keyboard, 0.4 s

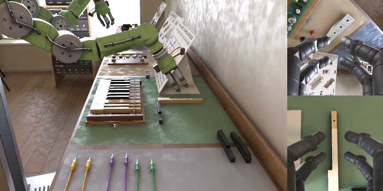R 156 403 978, 56 83 1, 3 -1 -100, 28, tips 19 -22 147, 18 22 147, -18 22 147, -18 -22 146. L -218 248 1578, 19 85 49, -66 -26 70, 15, tips 19 16 146, 18 -16 146, -18 -16 146, -18 15 146. Base. Camera 486, 0 42 91, 100 0 0

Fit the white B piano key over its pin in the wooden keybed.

R> d2 f8 w1
